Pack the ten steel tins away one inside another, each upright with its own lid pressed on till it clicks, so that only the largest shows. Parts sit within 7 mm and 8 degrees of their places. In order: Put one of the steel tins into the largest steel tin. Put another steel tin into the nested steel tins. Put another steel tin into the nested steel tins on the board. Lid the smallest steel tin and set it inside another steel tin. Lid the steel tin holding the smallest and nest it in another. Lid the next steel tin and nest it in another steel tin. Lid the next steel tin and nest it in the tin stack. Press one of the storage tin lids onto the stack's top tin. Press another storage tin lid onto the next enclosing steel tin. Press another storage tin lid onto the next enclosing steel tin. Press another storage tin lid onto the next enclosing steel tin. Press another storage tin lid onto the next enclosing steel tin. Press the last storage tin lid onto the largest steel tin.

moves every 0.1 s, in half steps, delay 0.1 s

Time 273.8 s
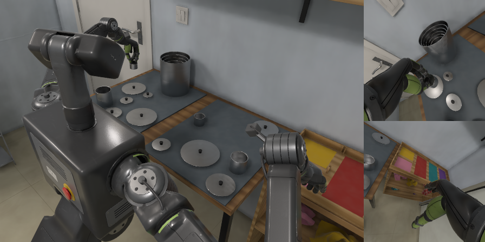C537 R571638360500600500587500550096t515488623i521606624m504606625r487607622l472604602e535626282 L444649577500600500435500424000t515462624i525439626m506454623r490457556l478458551e388616497

L585516426499490498500e498502501
L588518428499490498500e513500503
L588514430499490498500
L586512428500490500500
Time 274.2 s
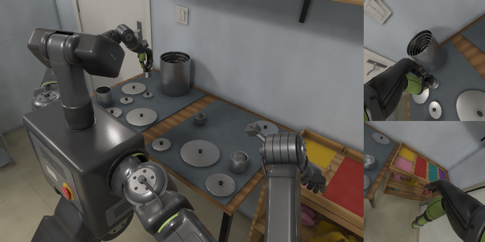C537 R571638360500600500587500550096t515488623i521606624m504606625r487607622l472604602e535626282 L463653562500600500441500419001t515462624i524439626m506455622r490457556l478458551e388616497

L588512428500490500500
L590514429498490501500
L593514433498490499500
L592512437499490498500e576492504
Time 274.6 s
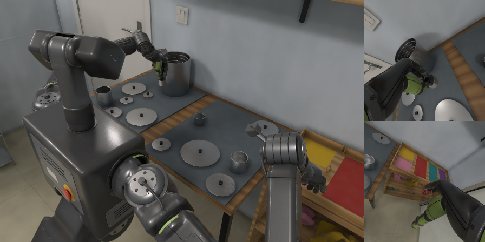C537 R571638360500600500587500550096t515488623i521606624m504606625r487607622l472604602e535627282 L485657546500600500448500414001t515462624i524439626m506455622r490457556l478458551e402616499

L593510439500490500500
L593506439500492500500
L589512438500492500500
L585514439500492500500
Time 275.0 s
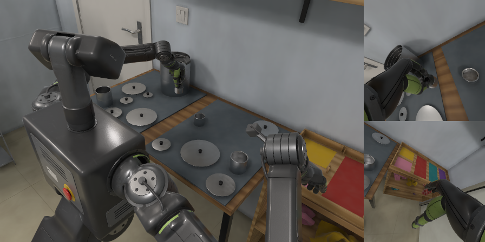C537 R571638360500600500587500550096t515488623i521606624m504606625r487607622l472604602e535626282 L505659533500600500454500411001t515462624i524439626m506455622r490457556l478458551e420616498

L581518440500494500500e580502480
L574520444502496499500e575500477
L558526455
L543532467
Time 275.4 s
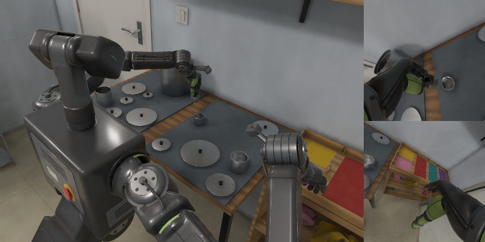C537 R572638360500600500587500550096t515488623i521606624m504606625r487607622l472604602e535626282 L521663522500600500458500409001t515462624i524439626m506455622r490457556l478458551e433616495

L520544484
L503554497499500498500
L495554504
L495542504
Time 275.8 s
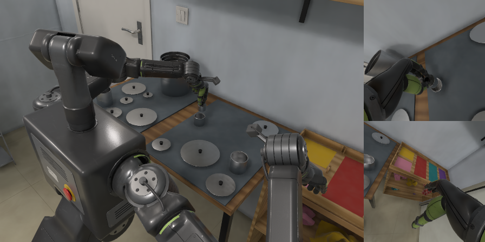C537 R571638360499600500587500550096t515488623i521606624m504606625r487607622l472604602e535626282 L527673517500600500458500409001t515462624i524439626m506455622r490457556l478458551e439621493

L496520501
L498506499
hold
hold
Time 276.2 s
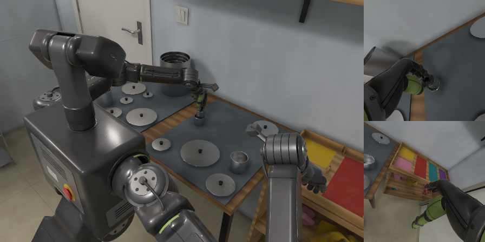C537 R571638360500600500587500550096t515488623i521606624m504606625r487607622l472604602e535626282 L527679518501600500458500409001t515462624i524439626m506455622r490457556l478458551e439624493

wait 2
L496496501
L494496502
L494496502
hold
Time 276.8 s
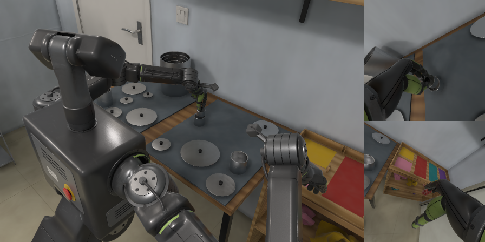C537 R571638360499600500587500550096t515488623i521606624m504606625r487607622l472604602e535626282 L526679518501600500458500409001t515462624i524439626m506455622r490457556l478458551e438624493

hold
L492500500499500496500
L487504504498500494500
L488508503500500494500
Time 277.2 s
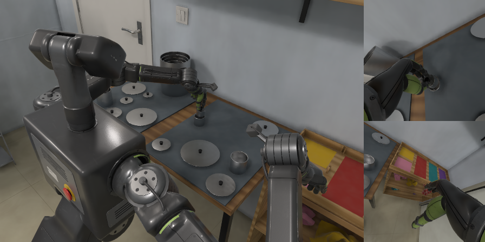C537 R572638360499600500587500550096t515488623i521606624m504606625r487607622l472604602e535626282 L526679518502600500458501409001t515462624i524439626m506455622r490457556l478458551e437624493

L492512502
L496516499499500498500
L496514501
hold
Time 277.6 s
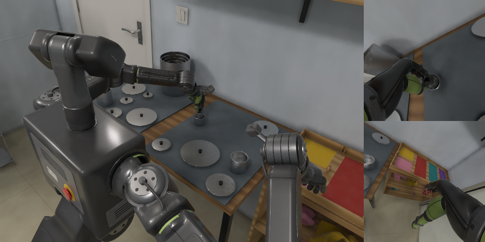C537 R571638360500600500587500550096t515488623i521606624m504606625r487607622l472604602e535626282 L525682518505600500458502409001t515462624i524439626m506455622r490457556l478458551e435626494

L498500501
hold
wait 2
L499508496501500502500e510494497
L500520494504500505500t503486495i498514495e515500494
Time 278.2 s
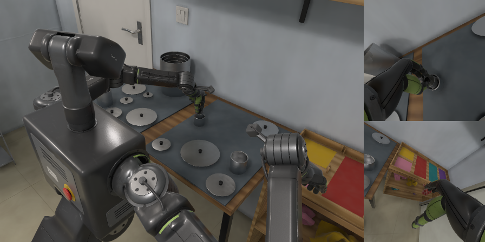C537 R571638360500600500587500550096t515488623i521606624m504606625r487607622l472604602e535626282 L525683519505600500458502409001t515462624i524439626m506455622r490457556l478458551e435627494

L501524496
L499524498501500502500
L498520501
L500514500
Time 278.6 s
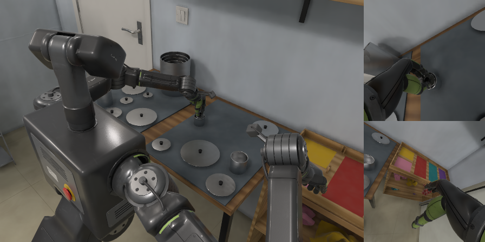C537 R572638360499600500587500550096t515488623i521606624m504606625r487607622l472604602e535626282 L525688518502600501458502409000t515462624i525440626m506455622r490457556l478458551e437628493

L500506500
hold
hold
hold
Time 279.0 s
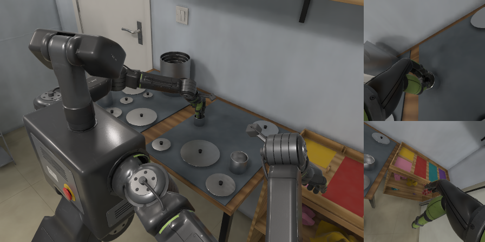C537 R571638360500600500587500550096t515488623i521606624m504606625r487607622l472604602e535626282 L526690518502600501458502409000t515462624i525440626m506455622r490457556l478458551e438629493

Lt502493498i498507498m500502500
Lt501500500i500501500m500501500
L496496501t500502500i500498500m500498500
Lt500504500i500496500m500495500
Lt500505499i499496499m501489500r500501502l500501501
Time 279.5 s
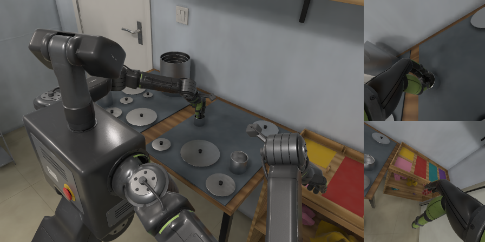C537 R571638360499600500587500550096t515488623i521606624m504606625r487607622l472604602e535626282 L525690518502600501458502409004t515465624i526438627m506454623r490457556l478458551e437629493

L498498501t500505500i499498499m500488502r500504504l501503503
Li499501499m500490502r500501505l500501504
Li499501500r500501503l500501503
Lt500503501i499501500m500497501r500500502l501501506
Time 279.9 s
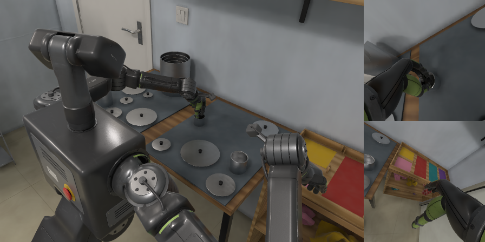C537 R571638360500600500587500550096t515488623i521606624m504606625r487607622l472604602e535626282 L526690518502600501458502409014t515468624i524436625m506442624r490460559l478460553e438629493

L498500501t500502501r500501506
Lt500496499i500502499m500501500r500500504
L498498501t501491498i500504499m500503499r500499500l500499499
L496490501t501490498i499504499m500504499r500500497l501500497
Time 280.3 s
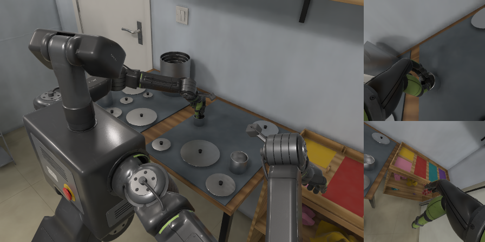C537 R571638360500600500587500550096t515488623i521606624m504606625r487607622l472604602e535626282 L526690518502600501458502409014t515468624i524438625m506440625r490460565l479461559e438629493

L496482501t500503501i500500501m500498501r500500502l500500501
L496472501t499507502r500500502l500500502
L498466499r500500502l500500502
L498464499r500500501
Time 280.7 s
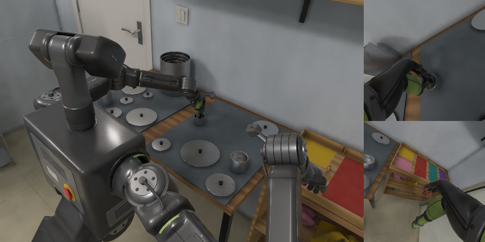C537 R571638360499600500587500550096t515488623i521606624m504606625r487607622l472604602e535626282 L525687519502600501458502409010t515465624i523439625m506440625r490460565l479461559e437628493

L496470499
L496478501
hold
hold
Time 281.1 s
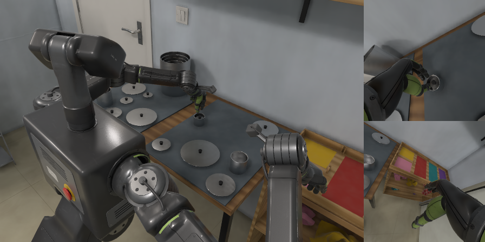C537 R571638360500600500587500550096t515488623i521606624m504606625r487607622l472604602e535626282 L525681518502600501458502409014t515468625i524439626m506439625r490460566l479461559e437625494

hold
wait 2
L498486501t500502500i500498500m500497500
L498474501
L498462501i500498500
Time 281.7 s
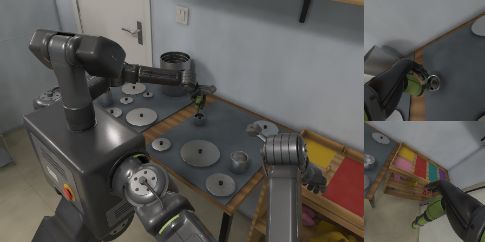C537 R571638360499600500587500550096t515488623i521606624m504606625r487607622l472604602e535626282 L525679519502600501458502409016t515469625i524438626m506438625r490460566l479461559e437624494

L494456502e499474502
L479456514501498502500e489474505
L464464529e472480510
L454468538500498500500e460482513
